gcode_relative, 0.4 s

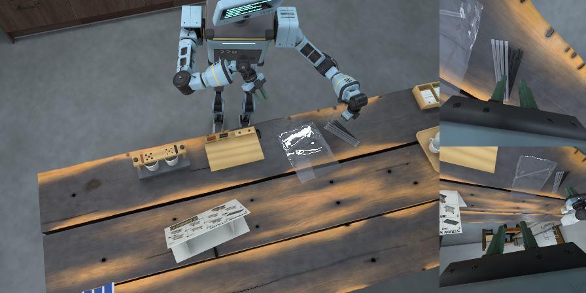R 446 117 1172, 50 49 -71, -70 71 0, 32. L 393 636 868, 1 0 -100, -65 76 0, 26. Base. Camera 1390 -88 2741, -40 0 -92, -1 100 0

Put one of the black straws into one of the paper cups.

T2 G91 G1 X-6.1 Y-3.3 Z-6.2 A-0.1 B0.0 C-0.5 S14.1
